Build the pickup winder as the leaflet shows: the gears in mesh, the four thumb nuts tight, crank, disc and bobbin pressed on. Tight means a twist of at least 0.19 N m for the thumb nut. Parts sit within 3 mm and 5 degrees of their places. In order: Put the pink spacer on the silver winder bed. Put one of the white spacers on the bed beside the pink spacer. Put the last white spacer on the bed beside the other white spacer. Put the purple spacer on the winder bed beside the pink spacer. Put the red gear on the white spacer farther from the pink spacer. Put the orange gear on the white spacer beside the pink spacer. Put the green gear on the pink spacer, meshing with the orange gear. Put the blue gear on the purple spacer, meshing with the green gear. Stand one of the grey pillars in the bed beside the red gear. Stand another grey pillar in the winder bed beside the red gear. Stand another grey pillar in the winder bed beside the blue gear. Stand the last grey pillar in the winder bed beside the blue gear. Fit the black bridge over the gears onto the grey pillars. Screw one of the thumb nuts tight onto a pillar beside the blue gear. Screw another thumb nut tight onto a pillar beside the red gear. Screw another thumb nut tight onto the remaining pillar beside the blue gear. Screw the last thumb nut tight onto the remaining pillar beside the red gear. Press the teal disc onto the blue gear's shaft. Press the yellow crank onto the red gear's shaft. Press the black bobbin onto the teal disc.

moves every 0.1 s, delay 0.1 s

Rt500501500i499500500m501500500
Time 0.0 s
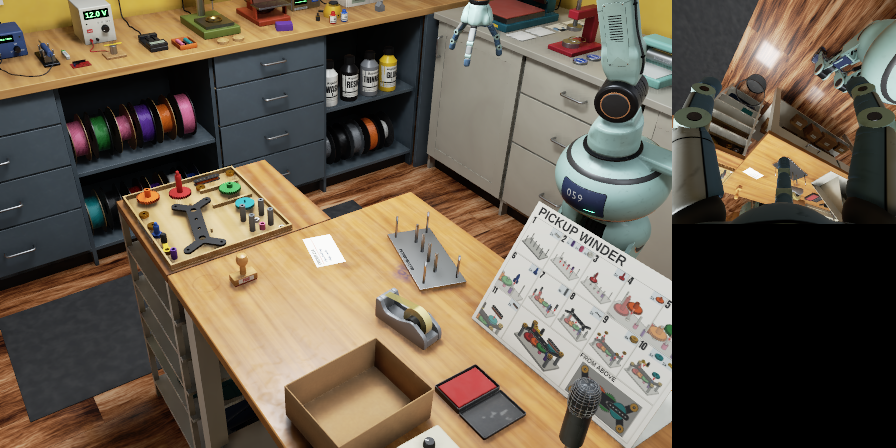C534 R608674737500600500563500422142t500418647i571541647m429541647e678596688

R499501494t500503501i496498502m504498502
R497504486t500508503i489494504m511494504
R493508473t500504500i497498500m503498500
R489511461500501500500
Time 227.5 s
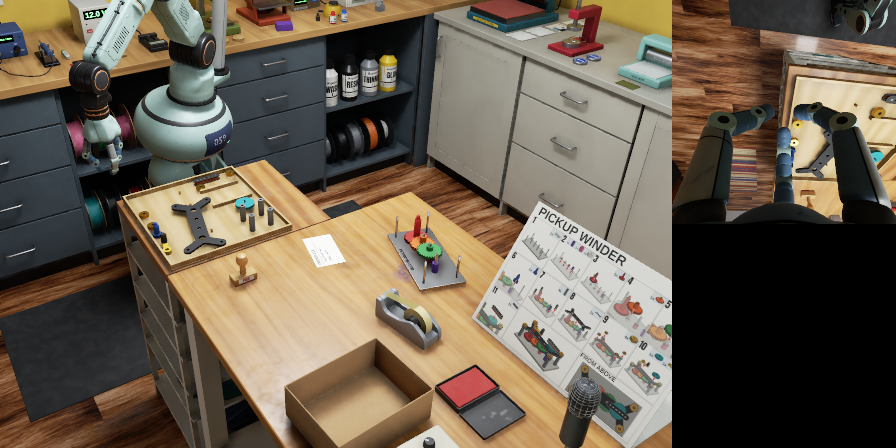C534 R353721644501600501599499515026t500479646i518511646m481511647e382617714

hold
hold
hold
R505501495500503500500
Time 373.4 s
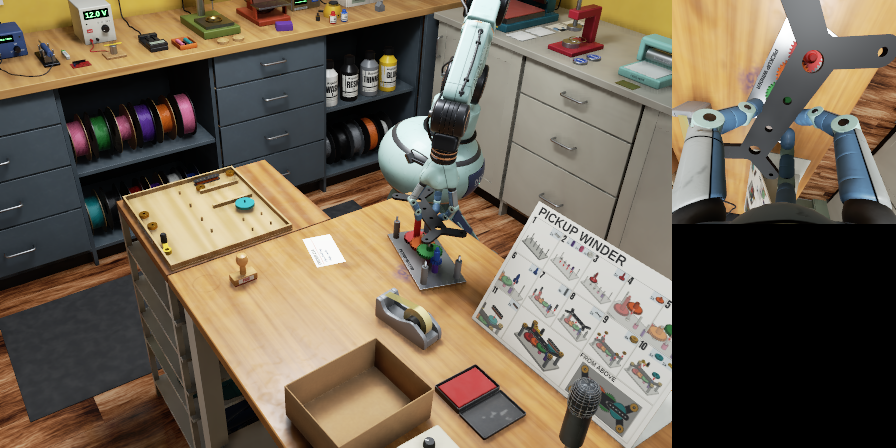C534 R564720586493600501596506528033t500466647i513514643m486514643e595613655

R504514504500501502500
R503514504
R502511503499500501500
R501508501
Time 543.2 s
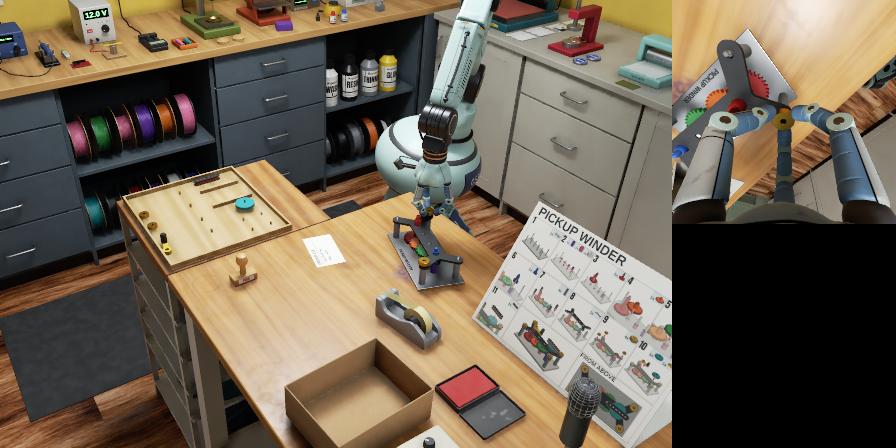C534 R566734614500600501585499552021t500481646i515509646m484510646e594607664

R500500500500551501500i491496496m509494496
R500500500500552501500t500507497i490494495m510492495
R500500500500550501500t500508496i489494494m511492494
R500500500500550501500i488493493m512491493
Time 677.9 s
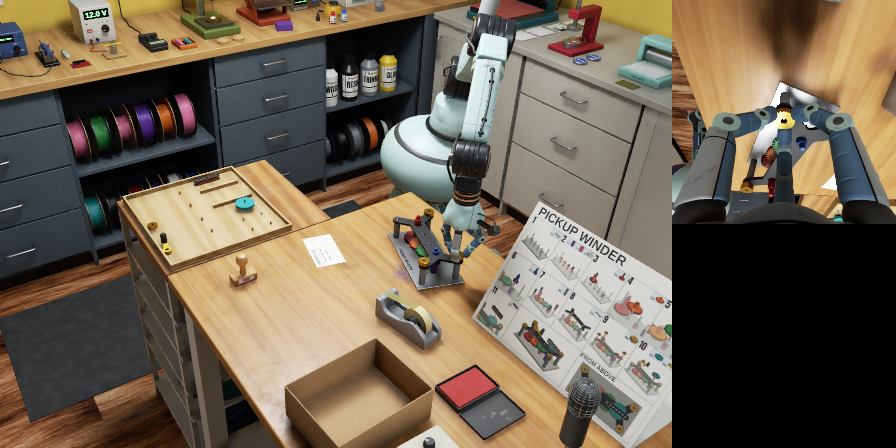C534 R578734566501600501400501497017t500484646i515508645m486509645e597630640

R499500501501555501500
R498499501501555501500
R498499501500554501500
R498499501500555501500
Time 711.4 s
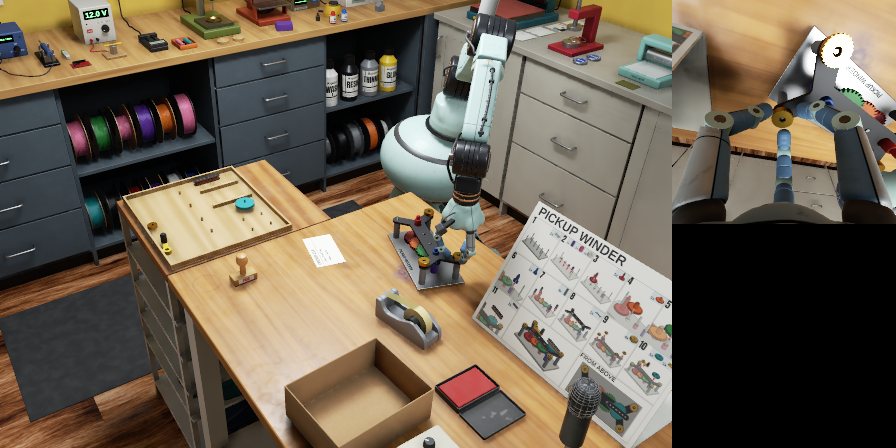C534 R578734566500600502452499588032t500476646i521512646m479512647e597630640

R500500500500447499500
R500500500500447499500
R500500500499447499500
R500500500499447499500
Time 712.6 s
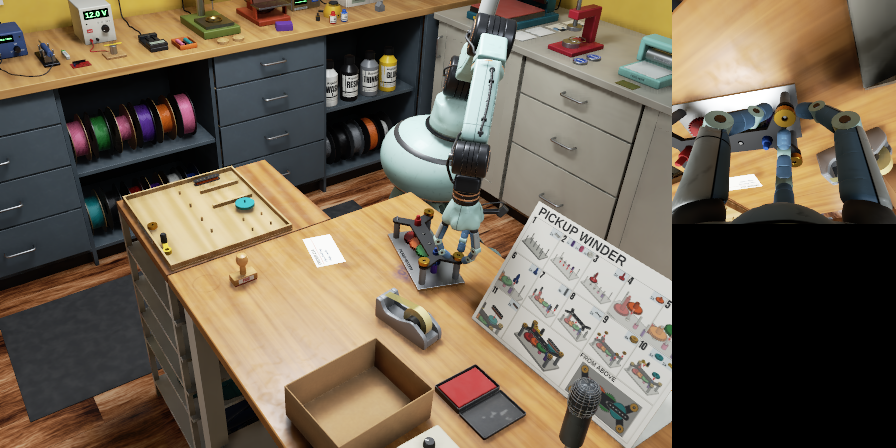C534 R577734566500600501464501407032t500476646i521512646m479512647e597630640

R500500500500447499500
R500500500500447499500
R500500500500446499500
R500500500499447499500
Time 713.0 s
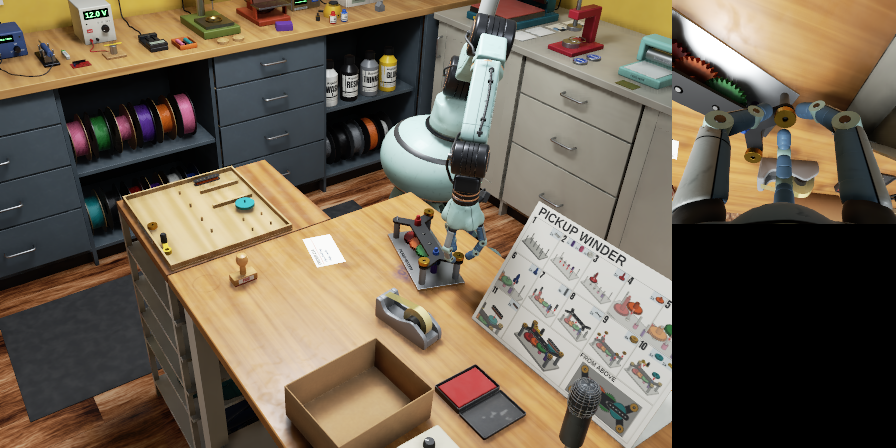C534 R578734566501600501541501409032t500476646i521512646m479512647e597630640

R500500500499449499500
R500500500500459500500
R500500500500470500500
R500500500500484500500
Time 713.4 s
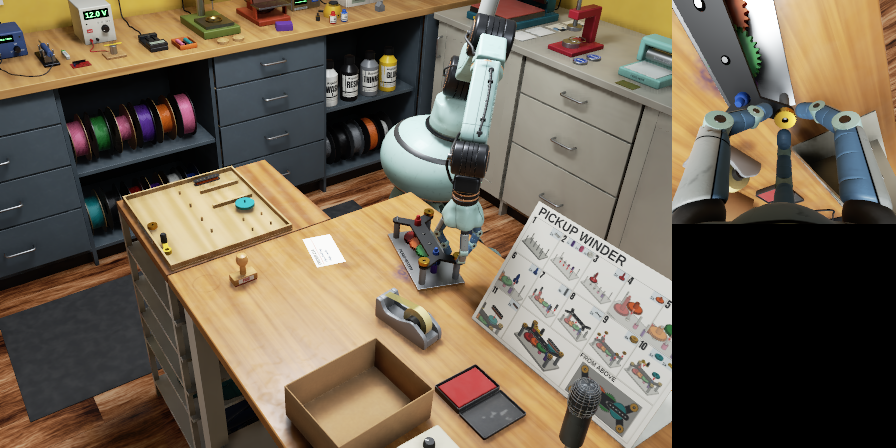C534 R578734566501600502590500455032t500476646i521512646m479512647e597630640

R500500500500495500500
hold
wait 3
R501501500
hold
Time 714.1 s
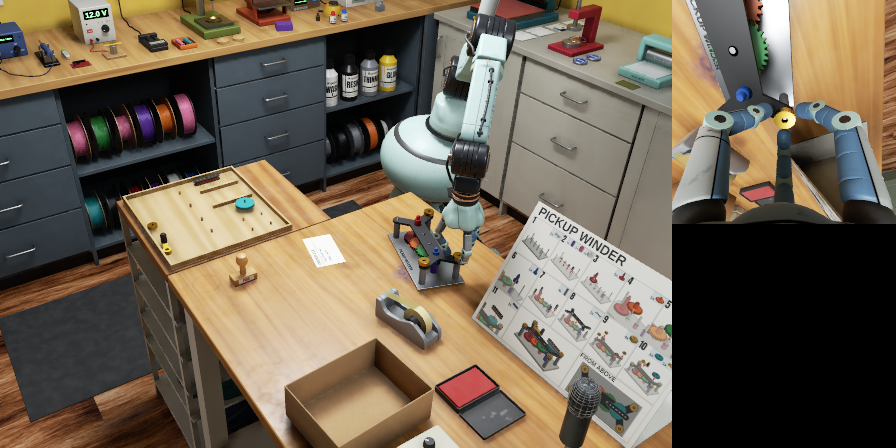C534 R578734566501600502593500464032t500476646i521512646m479512647e597631640

hold
hold
Rt500504500i496498500m504497500
hold
Rt500504500i496498500m505497500
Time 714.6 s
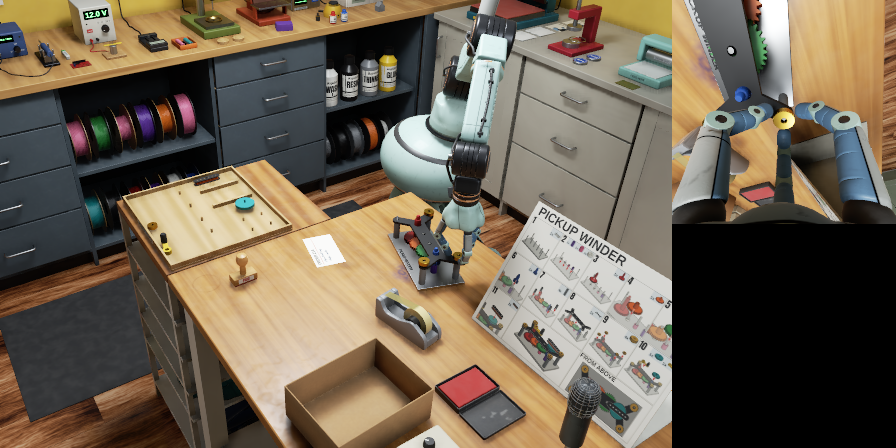C534 R578734566501600502593500464026t500479646i518511646m481511647e597631640

Rt500504500i496498500m505498500
Rt500501500i499499500m502499499
Rt500503498i495497497m506497496
Rt500506497i491495495m510494495
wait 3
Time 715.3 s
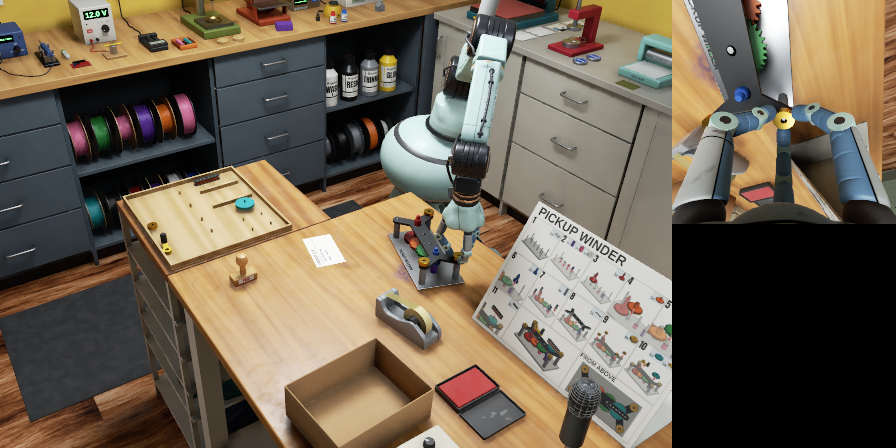C534 R578734566501600502593500464021t500481646i516509646m483509646e597631639

R500499500500510500500
R500499500500523500500
R500500500500536501500
R500500500501544501500
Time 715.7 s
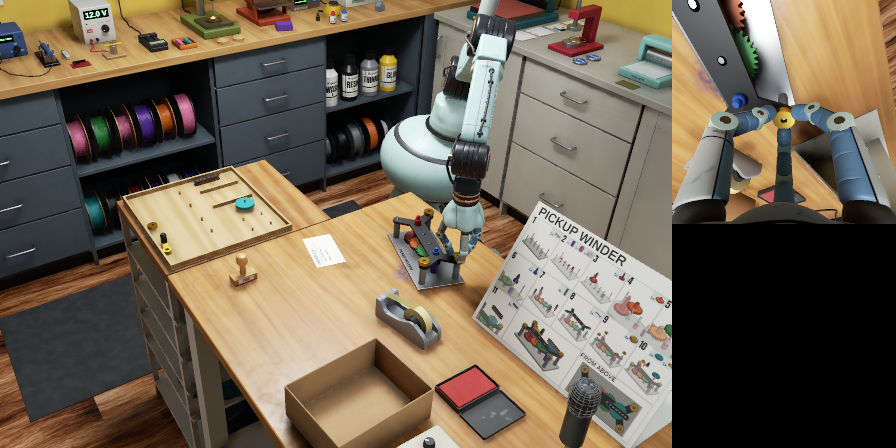C534 R578734566501600501582500443021t500481646i516508646m484510646e597631640

R500500500501549501500
R500500501501550501500t500507497i489496495m510493495
R500499501500551501500t500509496i488495494m511492494
R500500500500551501500i487495494m511491493
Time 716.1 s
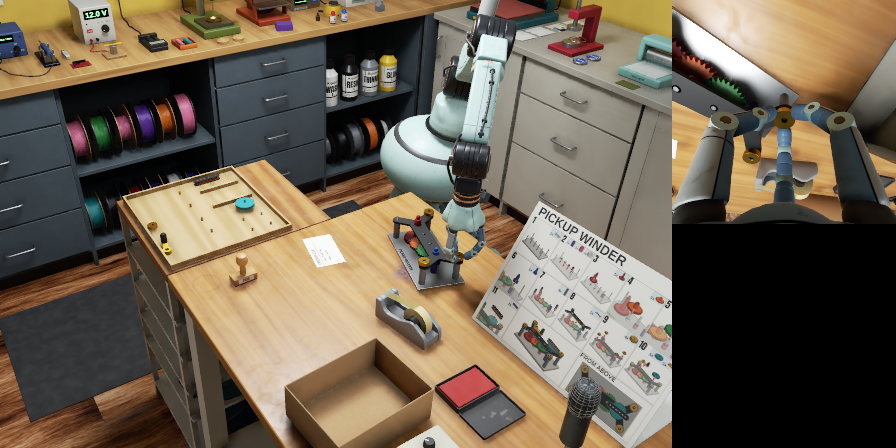C534 R578734566500600502514502401021t500482646i516509646m484510646e597631639

R500500500500551500500
R500499500501551500500
R500499500501550501500
R500499500501549501500
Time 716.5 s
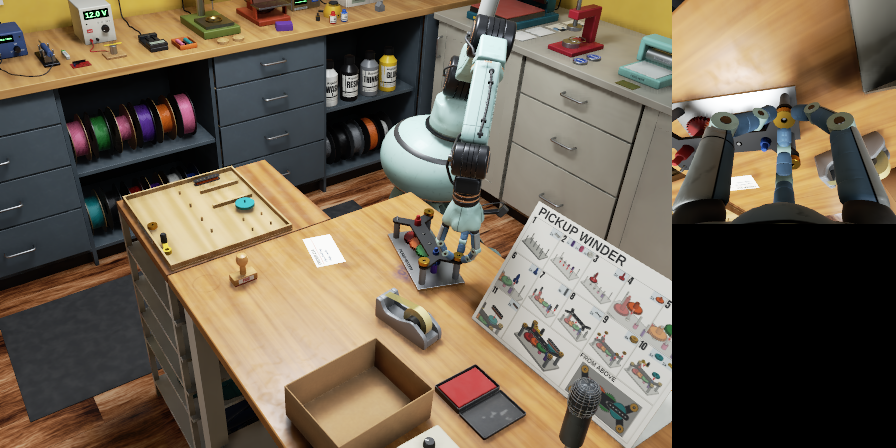C534 R578735566501600502443502418020t500482646i516508646m485509646e597631639

R500499500500541501500
R500499500500529501500
R500499500500515500500t500505498i490499497m505493497
R500499500500505500500t500507497i488499496m506491496
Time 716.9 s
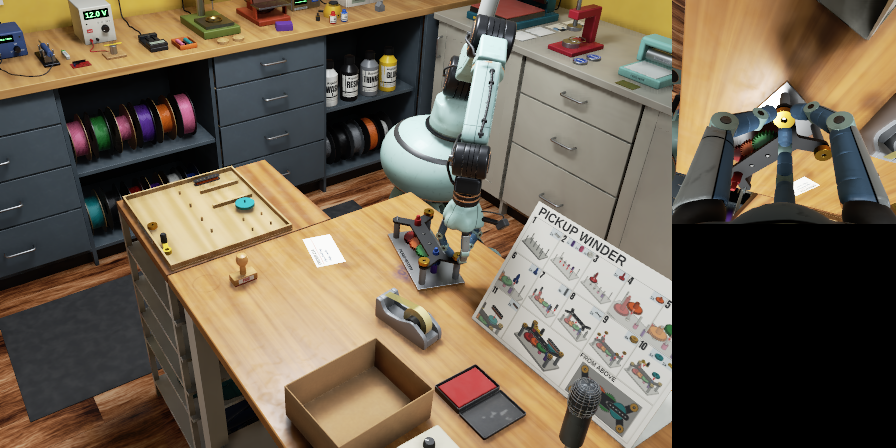C534 R578734566501600502413502450020t500482646i517507646m485510646e597631639

Rt500508497i487498495m508490495
Rt500509496i485498494m509489494
hold
hold
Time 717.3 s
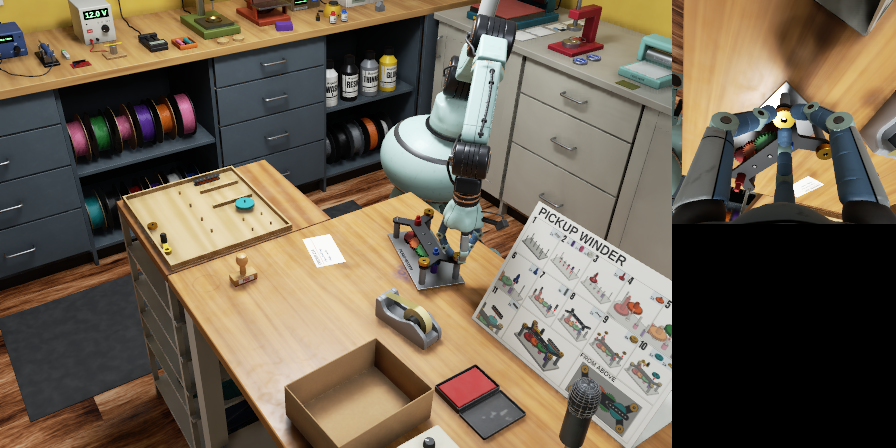C534 R578734566501600502413502452020t500482646i516508646m485510646e597631639

Rm509489494
hold
hold
R500500500500511500500
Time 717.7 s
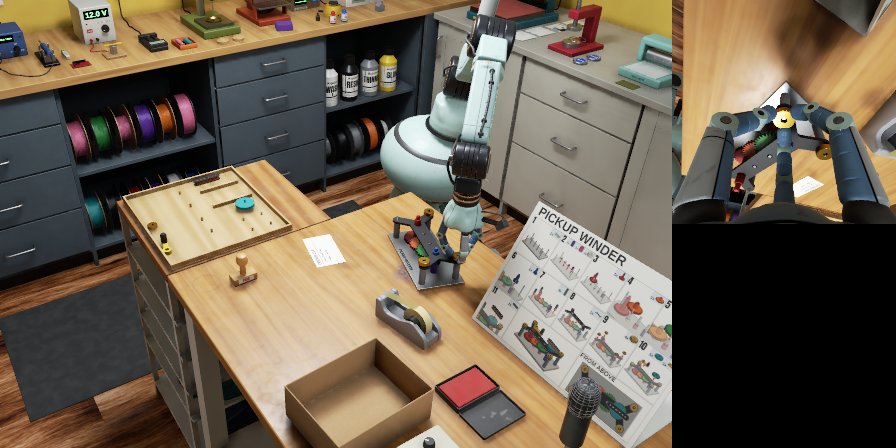C534 R578734566501600502413502451020t500482646i516508646m485509646e597631639

R500500500500522500500
R500499500500527501500
R500499500500525501500
R500499500500515500500
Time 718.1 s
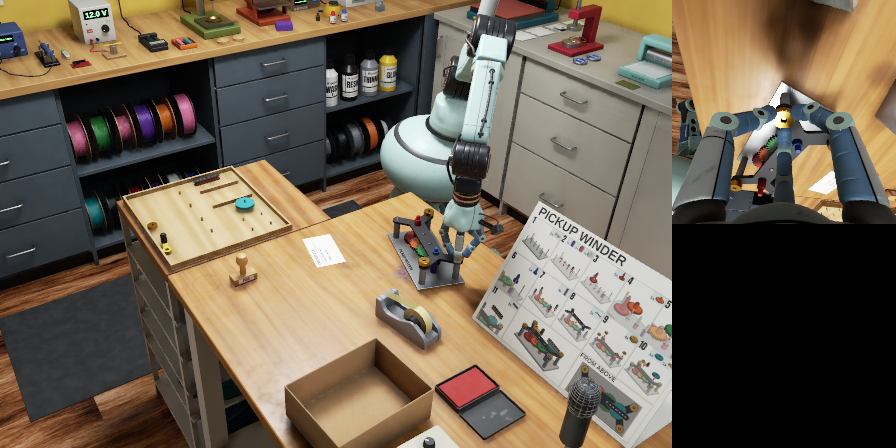C534 R578734566501600502401501484020t500482646i516508646m485510646e597631639

Ri485499494m509488494
R500499500500501500500
hold
hold
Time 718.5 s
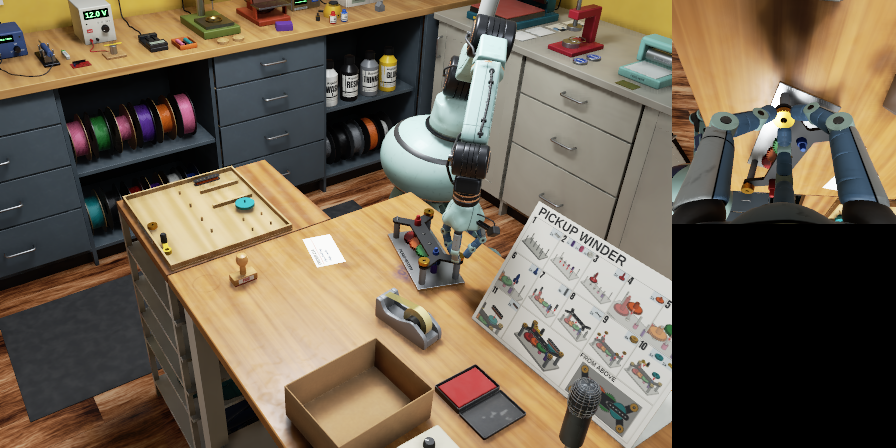C534 R578734566501600502401501488020t500482646i516508646m484510646e597631639

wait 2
Rt500505498i493499497m504494497
Rt500499500i500499500m501500500
Rt500498500i502501500m498501500
Rt500496500i503503500m496502500
hold
Ri502502500
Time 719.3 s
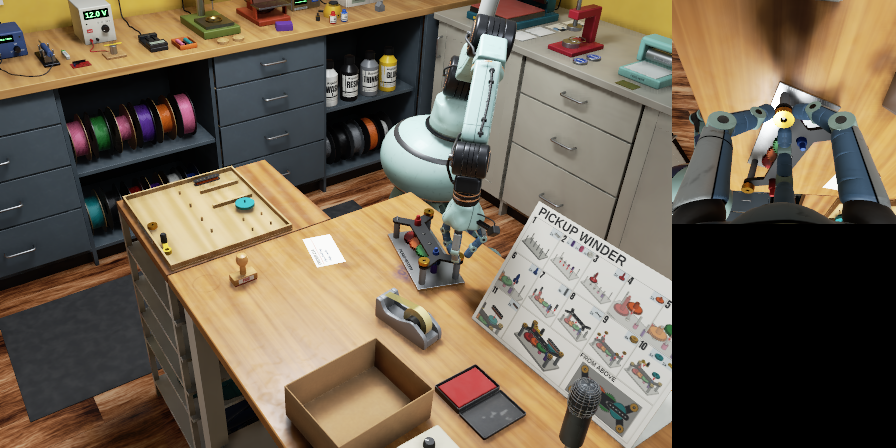C534 R578734566501600502401501489026t500478646i518510646m482511646e597631639

Rt500499500i502501500m498501500
Rt500499500i502501500
Rt500499500m499500500
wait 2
Rt500499500
hold
R500501500
R500502500
hold
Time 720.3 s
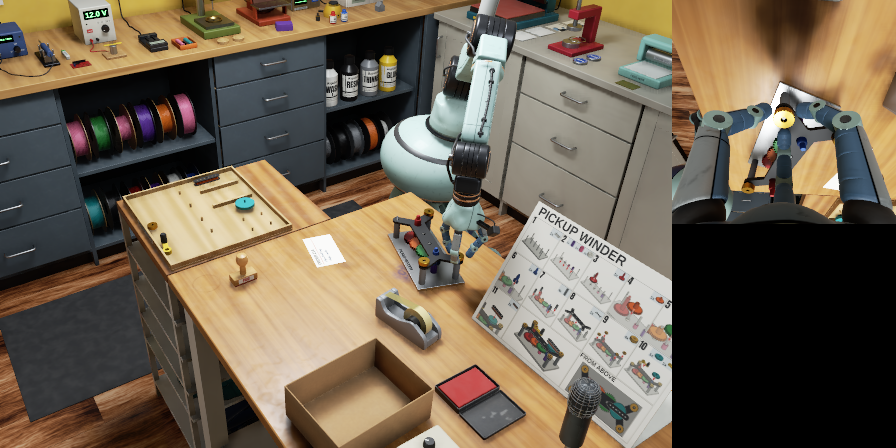C534 R578734566501600502401501489032t500476646i521512646m479512646e597631639

hold
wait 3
Rt500511500i490495500m509494500
hold
Rt500503500i498499500m502499500
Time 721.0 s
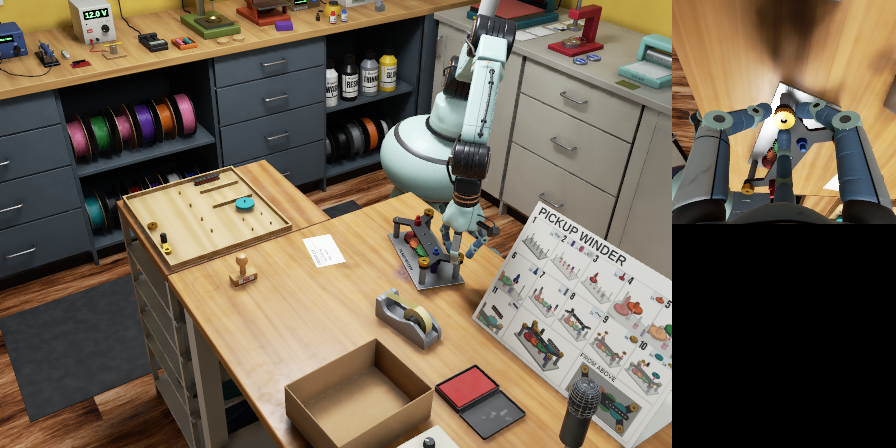C534 R578735566501600502401501489029t500478646i520511646m480511647e597631639

Rt500506496i492495495m510495494
Rt500515491i480488486m521488486
Rt500524486i471483478m530482477
Rt500523487m528483479
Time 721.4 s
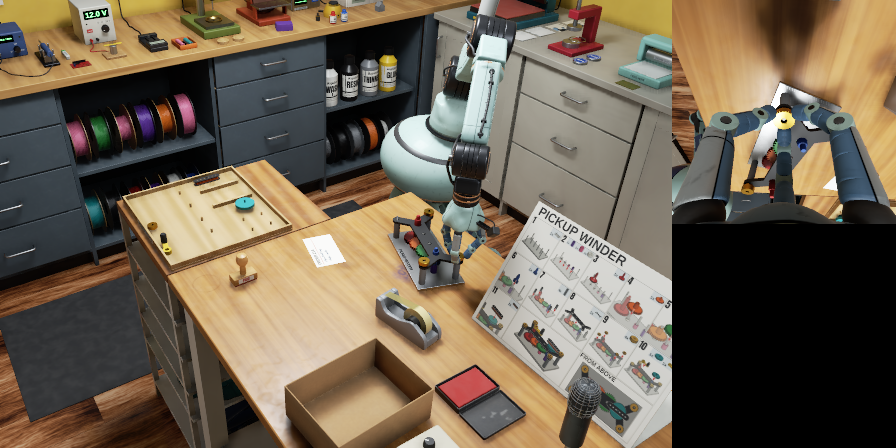C534 R578735566501600502401501489020t500482646i516508646m485509646e597631639

Rt500522487i472485480
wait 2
R500499500500511500500
R500499500500521500500
R499499500501524501500
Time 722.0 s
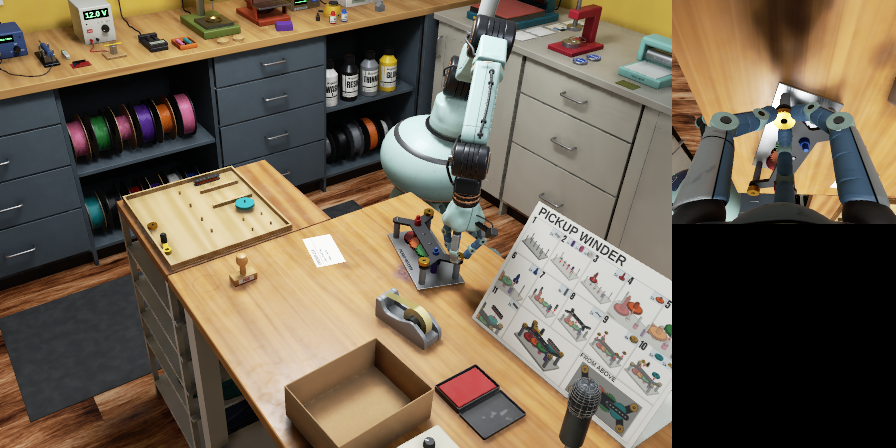C534 R578735566501600502400501504019t500483645i517506645m487511645e597631639

R499499500501524501500i470488480m525480480
R500499500500525500500
R500499501500525500500t500519490i472494484m520477483
R500499501500525501500t500520489i470495483m520474481
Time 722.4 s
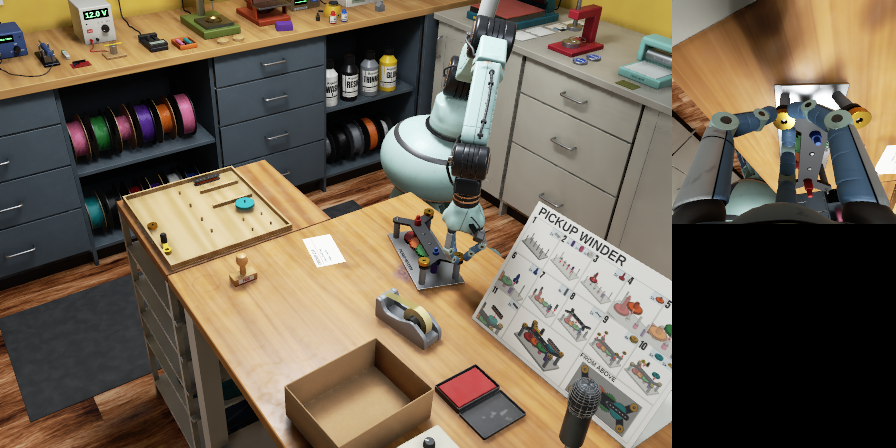C534 R578735566501600502406501535019t500483645i517503645m489514645e597631639

R500499501500523501500t500521488i468496481m520473480
R500499501500514500500m520472480
R500499501500505500500i467497481m520471480
hold
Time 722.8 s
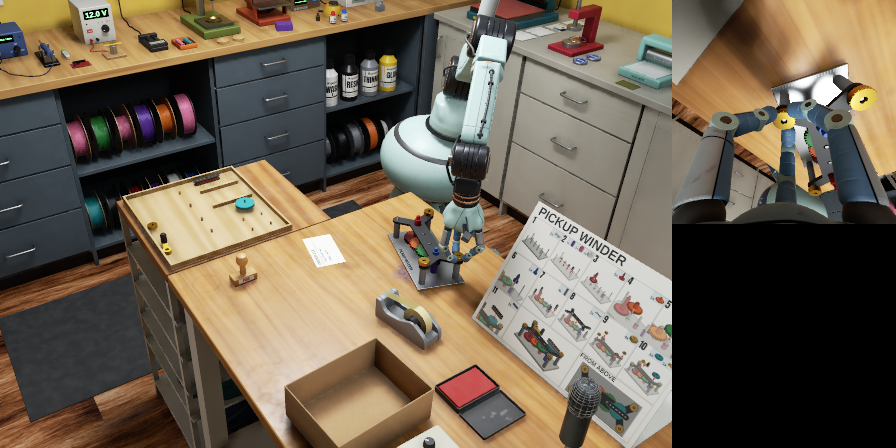C534 R578735566501600502418500558019t500483645i517503645m487513645e597631639

Ri466498481m522474479
hold
Rt501521488i466499481
hold
